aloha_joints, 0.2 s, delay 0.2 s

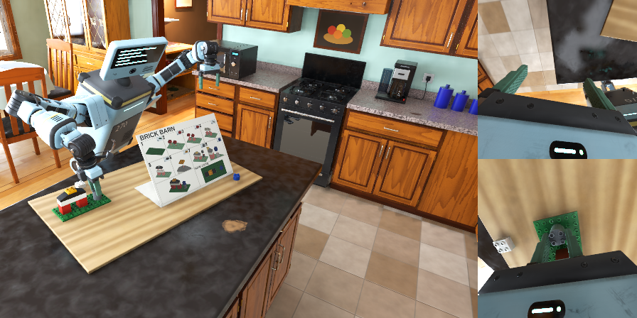R joints 37 118 -27 101 123 -68 107, 368 -567 58, 5 12 -99, 93 -38 0, 30. L joints 162 47 -105 87 -59 110 14, 470 302 293, 0 0 -100, -47 -88 0, 110. Torso joints 405. Base. Camera 1222 -1454 831, -26 85 -47, 94 33 7
[2.832, 0.812, -1.827, 1.523, -1.036, 1.925, 0.250, 1.00, 0.641, 2.059, -0.476, 1.767, 2.142, -1.193, 1.874, 0.28, 0.405, 0.000, 0.000, 0.000]

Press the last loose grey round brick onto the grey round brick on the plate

[2.832, 0.813, -1.827, 1.524, -1.036, 1.925, 0.250, 1.00, 0.641, 2.058, -0.477, 1.768, 2.141, -1.190, 1.875, 0.47, 0.406, 0.000, 0.000, 0.000]
